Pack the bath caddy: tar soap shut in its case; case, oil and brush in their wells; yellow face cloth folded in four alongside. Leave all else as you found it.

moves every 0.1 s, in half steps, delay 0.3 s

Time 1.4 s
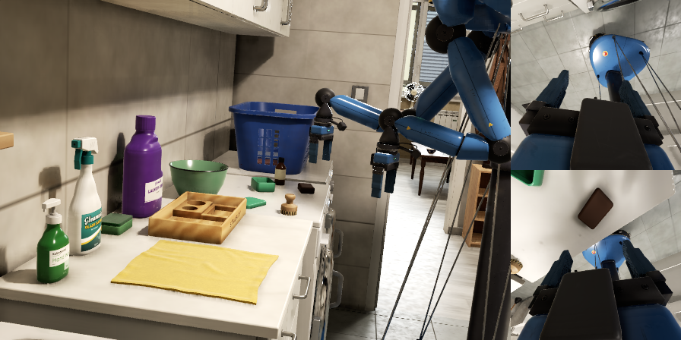C510 R566586791500600500557500582094e644543784 L607594701500600500557500582094e681546674

hold
R500502500500504500500
R498506502500508500500
R495510505500514500500
R493512507500522500500
R491516509500528500500
R491518509500530500500
R491520507500530500500
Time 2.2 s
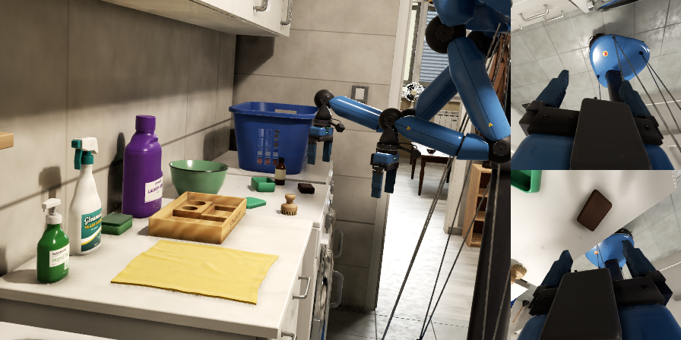C510 R565588792500600500563500577094e644543784 L607594701500600500557500582094e681547674

R489522508500530500500
R489520510500530500500
R489520510500530502500
R489520510500530502500
R491520509500530500500
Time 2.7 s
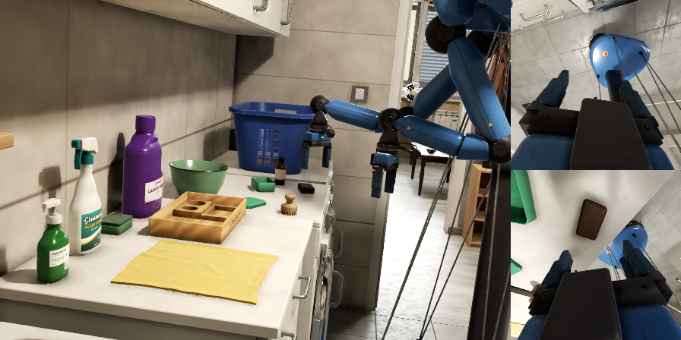C510 R562594794501600500583499556094e642541785 L607594701500600500557500582094e681547674

R491520509500530500500
R489520510500530500500
R489520510500528500500
R489516508500526500500
R493512507500522502500
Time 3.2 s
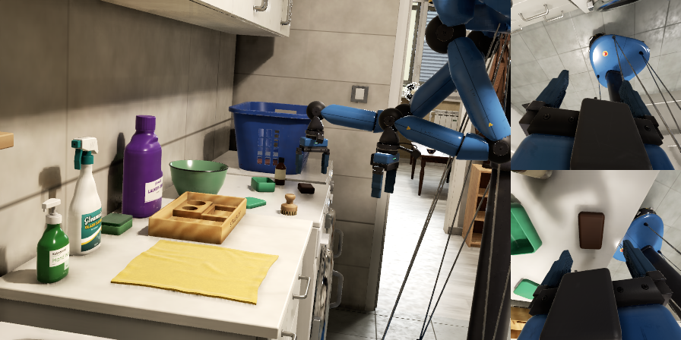C510 R560600797500600500596499529094e639539787 L607594701500600500557500582094e681547674

R495510505500516502500
R498508502500510500500
hold
hold
R500500500500500500494
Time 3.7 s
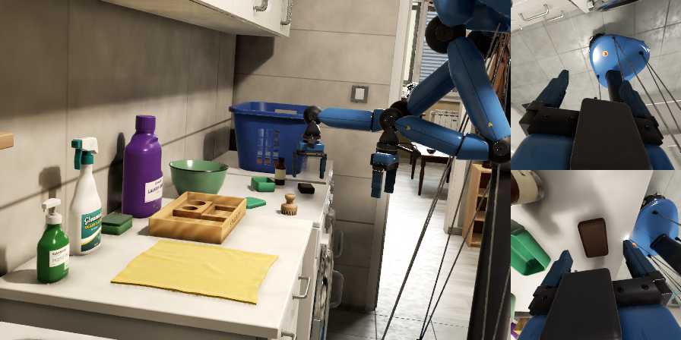C510 R557604799500600500600500508094e636536788 L607594701500600500557500582094e681547674

R500510500
R500520500500500500483
R500532498
R502540498500500502495
R502536500
R500526502
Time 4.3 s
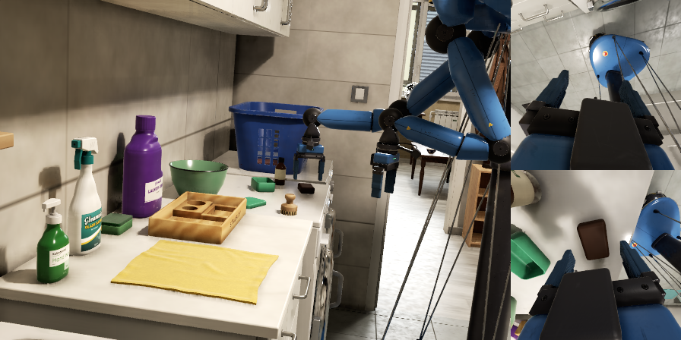C510 R557606799501600500600499507077e635535788 L607594701500600500557500582094e681547674

R500512502
hold
R500500500
hold
hold
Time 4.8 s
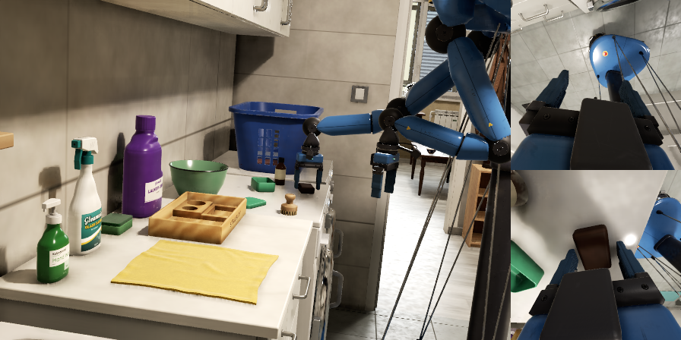C510 R557614799500600500600500507072e634534788 L606594701500600500557500582094e681547674

R500498500500502500496
hold
R500500500500500500496
R500500500500500500496
hold
R500500500500500500496
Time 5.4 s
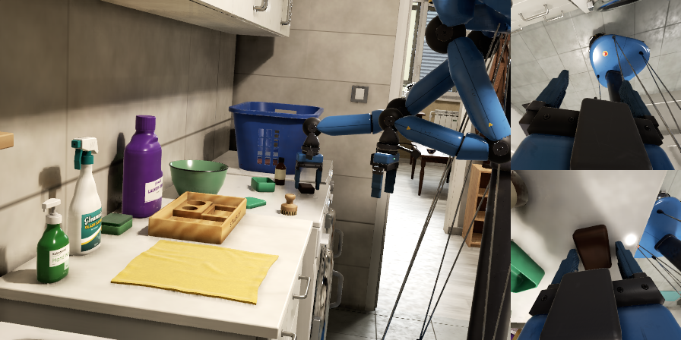C510 R557614799500600500600500506068e634534788 L607594701500600500557500582094e681547674

hold
R500498500500500500496
hold
R502500500500500500496
R502500500500500500496
hold
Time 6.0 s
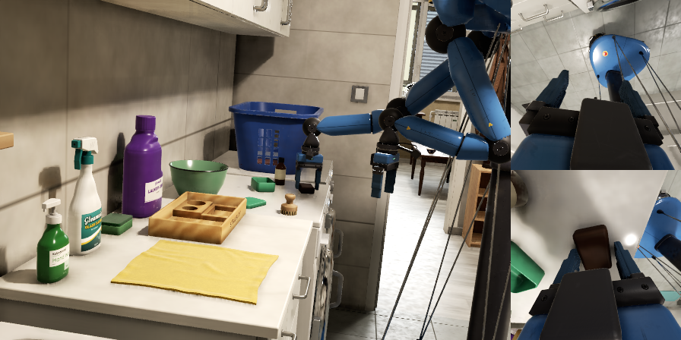C510 R557614799500600500600500507064e634534788 L607594701500600500557500582094e681547674

R500500500500500500496
hold
R500500500500500500496
hold
R500500500500500500496
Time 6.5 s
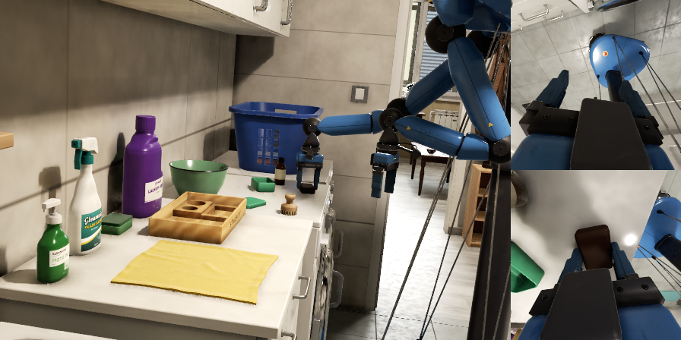C510 R557614799500600500600500507054e634534788 L607594701500600500557500582094e681547674

R500500500500500500505
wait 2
R500498500 L493500505500506500500
R498496500 L484500513500512500500
R498492502 L473500518500518500500
R498488502 L463500524500524500500
R498488500 L458500527500530500500
R498486500 L458500527500532500500
R500486500 L456498529500532500500
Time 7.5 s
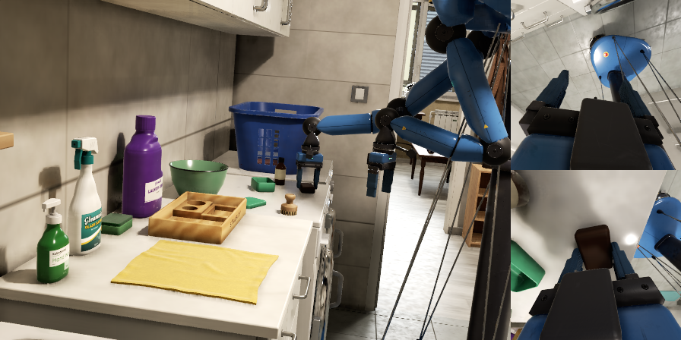C510 R557614799500600500600500507053e634534788 L603594704500600500564500577094e676549674

R500486500 L456498529500532500500
R500488502 L456500529500532500500
R498488502 L456500531500530500500
R499488504 L454500531500530500500
R501488504 L454500531500532500500
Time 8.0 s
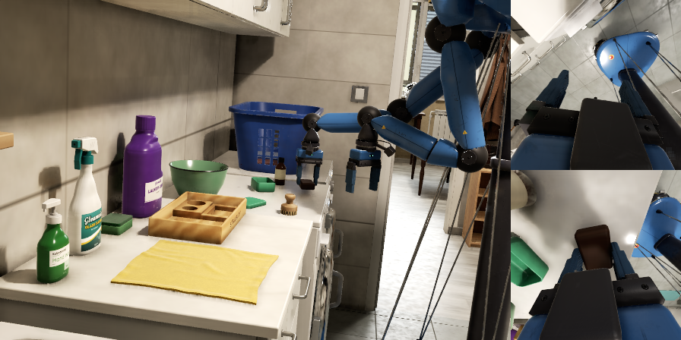C510 R557610799500600500600500507053e635535788 L591594712500600500584500555094e661556679

R501488504 L454500531500532500500
R499488504 L454500531502532500500
R499486504 L454500530502532502500
R500486502 L456500527500530502500
R500486502 L458500529500530500500
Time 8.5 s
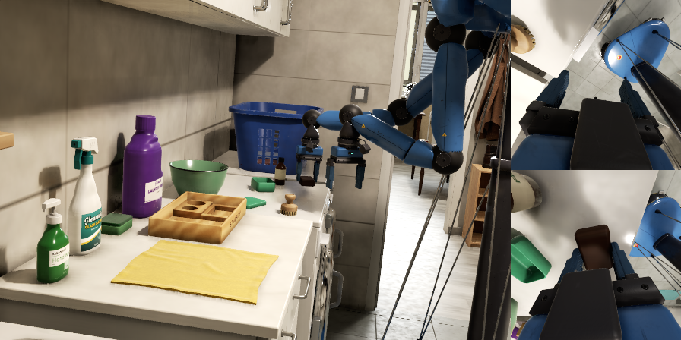C510 R557607800500600500600500507053e635535789 L578595720500600500596500527094e645559686

R500486502 L456500529500532500500
R501486504 L456498529500532500500
R501486504 L458496527500532502500
R498486502 L460496527500532502500
R500488502 L460496527500530500500
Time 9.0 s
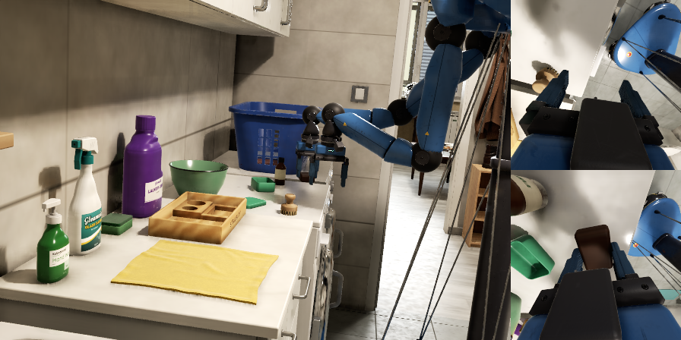C510 R556603801500600500600500507053e635535789 L565595728500600500600500496094e632560693

R500488502502498500500 L460496529500530500500
R501486504 L460496529502532500500
R499486504500500500500 L461496524502532502500
R499488504 L461498522500532502500
R500488502 L459498525500532500500
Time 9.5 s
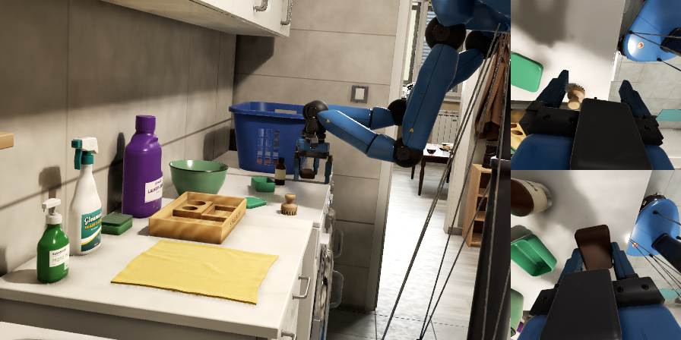C510 R556600802500600501600500507053e635535789 L553594736500600500594500466094e620558699

R500486502 L457498525500530500500
R498488502 L459498525500528502500
R499490504 L465496522500526502500
R500492502 L472496517500522500500
R500492500 L482498513500514500500
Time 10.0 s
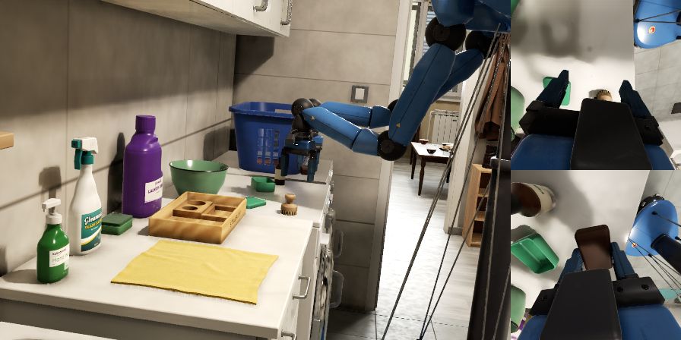C510 R556597803500600501600500507053e635535790 L541594743501600500579500439094e609554705

L491498507500506502500
hold
R502498500
hold
hold
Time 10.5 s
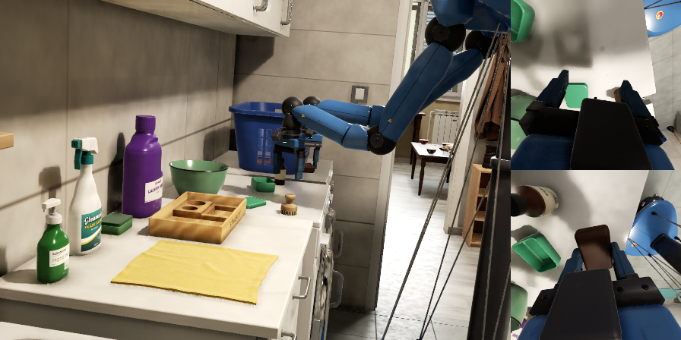C510 R556595804500600501600500507053e635534790 L534594747500600500567500426094e603551709

B503500504
B509500510
B516500516
B521500521
B525501525
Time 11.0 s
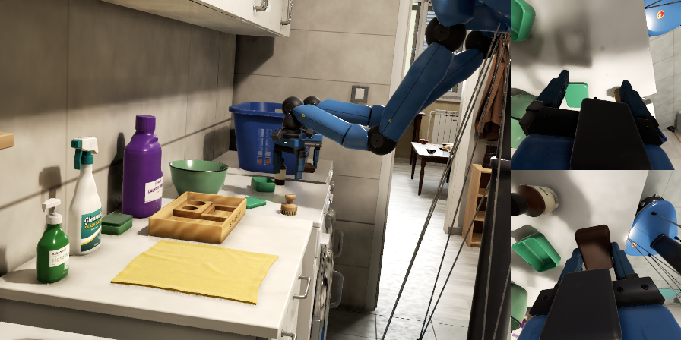C510 R555595803500600501600500508053e634535790 L534593747500600500568500426094e602551709

B528501528
B529501530
B528501530
B526501527
B522500523
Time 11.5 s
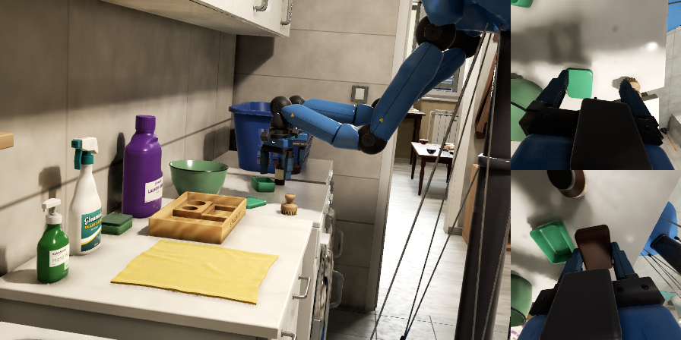C510 R538595799500600501599500516053e618535792 L522594740500600500574500432094e594552709

B517500518
B511500512
B505500506
hold
hold
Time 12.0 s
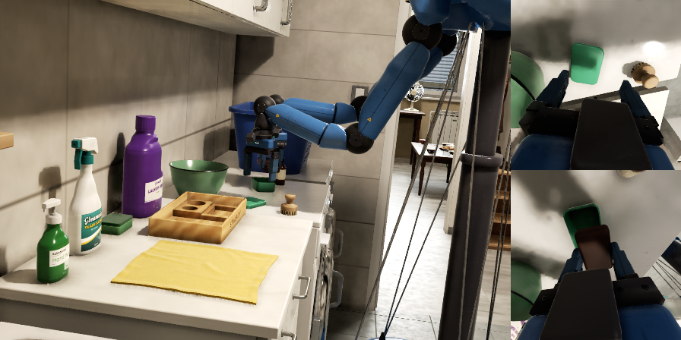C510 R520595791500600501597500526053e601534792 L510594732500600500580500440094e584551707

hold
hold
L498502500
hold
hold
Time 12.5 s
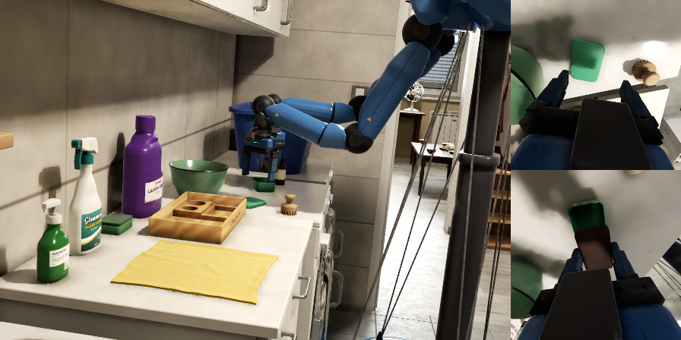C510 R519595790500600501596500527053e599535792 L509593730500600500580500441094e584551707

hold
R501502504 L500506500
R497510509 L496516503
R494518511 L491522506
R490522516500502500500 L489528508
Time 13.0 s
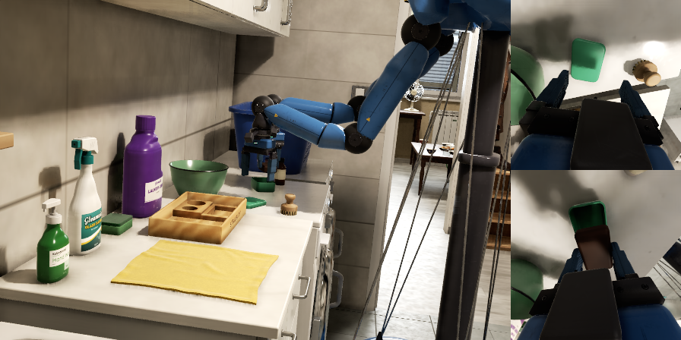C510 R519595790500600501596500527053e599534792 L509594730500600500580500441094e584552707

R490522516 L489532506500502500500
R494522513 L488532504
R495524509 L490532504
R495524507 L491530506
R498520502 L493524505
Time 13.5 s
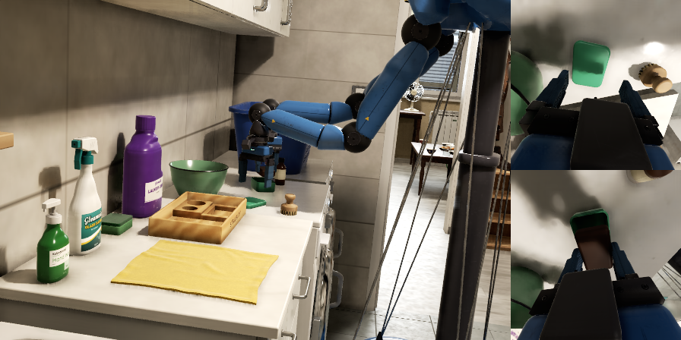C510 R517600794500600501597500526053e597532794 L507601732500600500580500440094e582551707

R498514500 L494516503
R500506500 L498508500
R500500500
hold
hold
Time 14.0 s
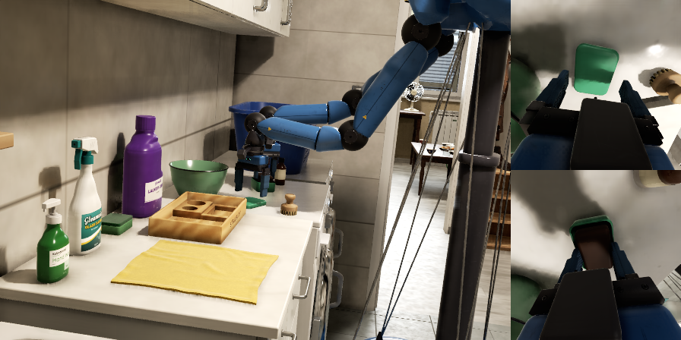C510 R516607795500600501597500526053e594529795 L504608733500600500580500440094e580550708

hold
hold
L500504500500502500500
R502500498 L500510500
L500514500
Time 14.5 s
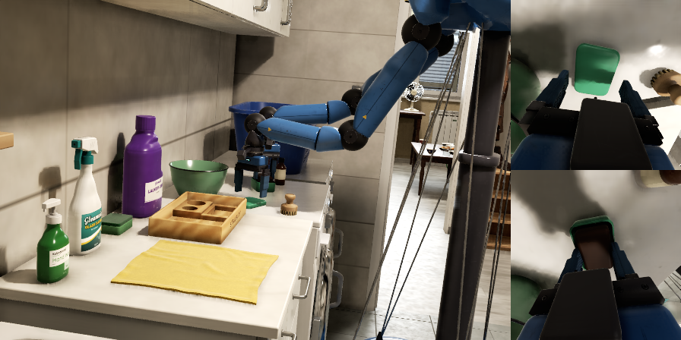C510 R516607795500600501597500526053e594529795 L504608733500600500580500440094e580550708

R502502498500502500500 L498518500
L498522500
R500502498 L498522498
L498518500
R502500498 L500512502
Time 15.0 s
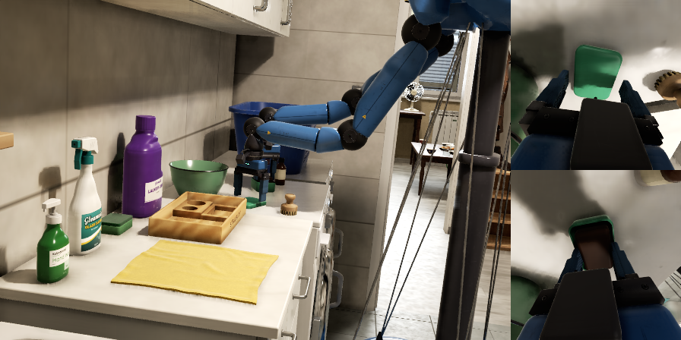C510 R516608795500600501597500525053e594529794 L504612733500600500579500439094e580549708

hold
L500500500
hold
hold
R500500498500500498514
R500500498500500500510
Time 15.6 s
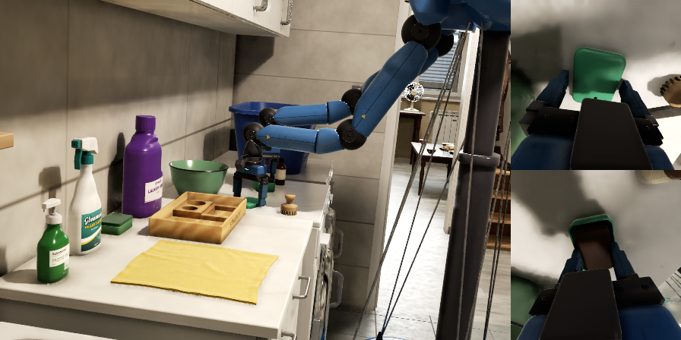C510 R516608794500600501597500525053e594529794 L503616733500600500579500439094e579549708

hold
hold
hold
hold
hold
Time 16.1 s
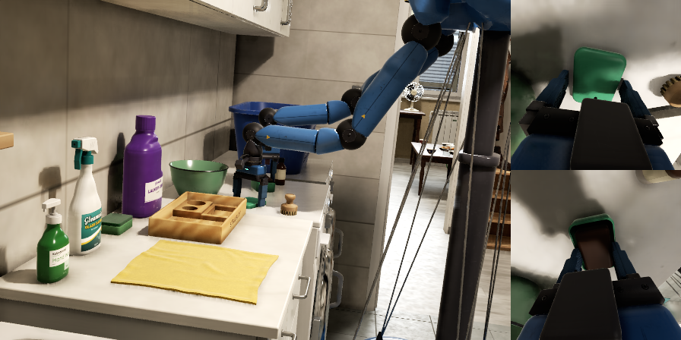C510 R516608794500600501597500525063e593529794 L503616733500600500579500439094e579549708

hold
hold
hold
L500500500500500500492
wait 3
L502498500
L502498500500500500492
hold
L500500500500500500492
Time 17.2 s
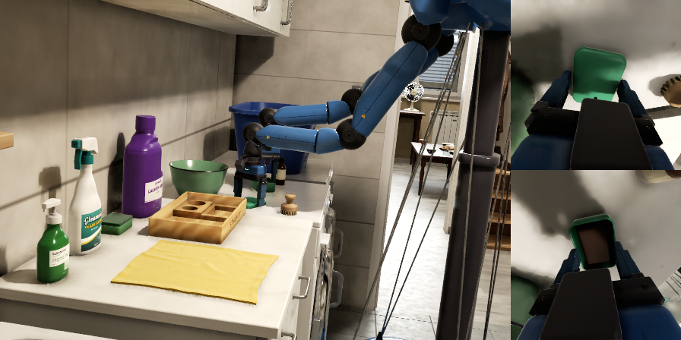C510 R516608794500600501597500525063e593529794 L503616733500600500579500439086e579549708

hold
hold
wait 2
R504484501500500500505 L500496500
R507470503500498500503 L502490500
R515466504500492500500 L502482500
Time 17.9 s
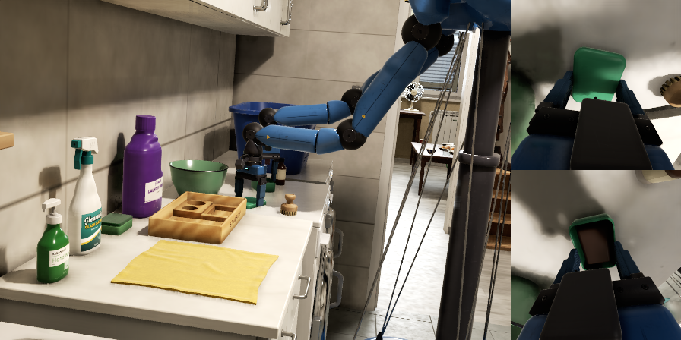C510 R516608794500600501597500525063e593529794 L503616733500600500579500439079e579549708

R523468506502486502504 L502478502
R530472509507478503500 L503480504
R532476513509472505500 L501480506
R535480515509468505500 L500482510500498500500
R537482514509468505503 L500482512500494500500
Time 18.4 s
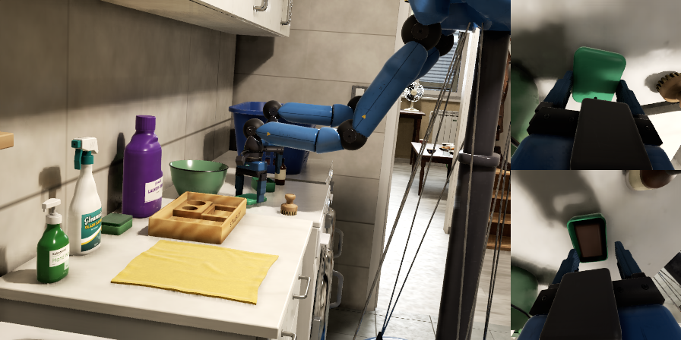C510 R520600796498600502594501533067e599535794 L503612733500600500579500439079e579549708

R537482516509468505500 L502484514500492500500
R537482516509468505500 L502484514502492500500
R537482516509468505500 L502484512502490500500
R535484517509470505500 L502484512500490500500
R530488524509470507500 L502486514500490500500
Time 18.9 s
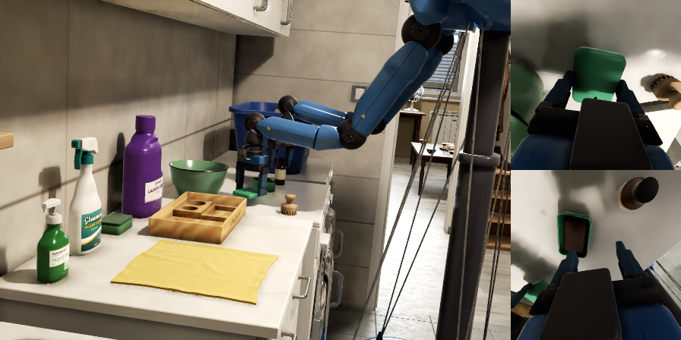C510 R530595800491599509580502560070e613545794 L504608736500600500582500443079e579549709

R525492530507468507504 L502486514500490500500
R522498535507468507500 L502486516500490500500
R518500540506470509500 L503486518500490500500
R517500542506470509500 L503488518500490500500
R517500542506468509500 L502488516500490500500
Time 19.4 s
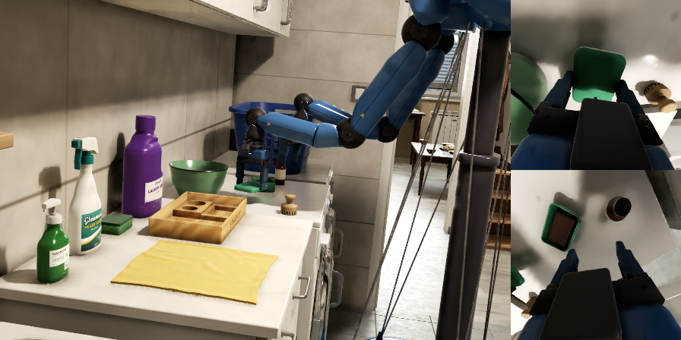C510 R538591806481598512558501582070e625552796 L504604740500600501587501451079e579548711

R516502540503470508500 L504490514500490500500
R516502538503474508500 L504490514500492500500
R513500530503480508503 L502492510500494500500
R509500519503486504500 L499494506500496500500
R504500510502494502500
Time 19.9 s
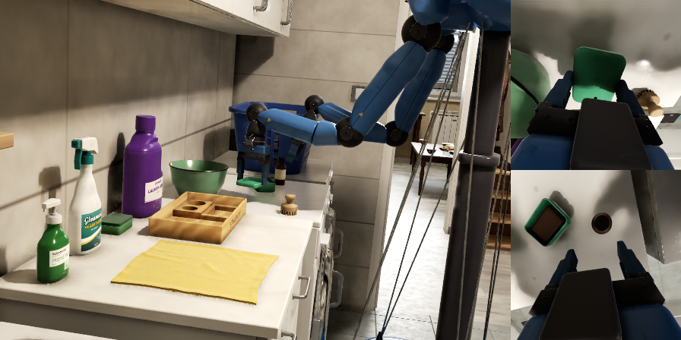C510 R542592818470595509531501595074e635556799 L505601744500600500592501460079e578548713

hold
R500500500500500500496 L500500500
hold
hold
hold
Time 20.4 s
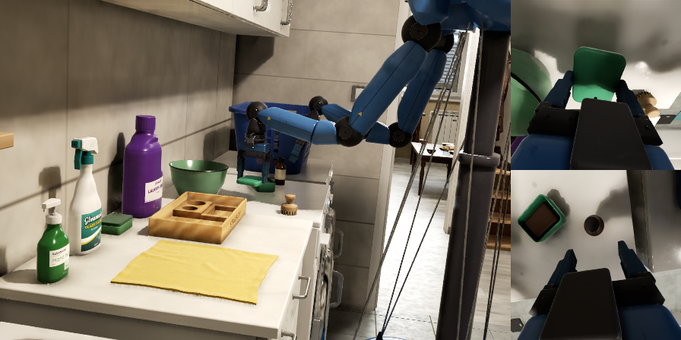C510 R544592822466594508523500597077e639557800 L505600746500600500593501462079e578547714

hold
hold
R492508501500500500497
R481520505500500500496
R471530509500500500497
R465538512500500500496
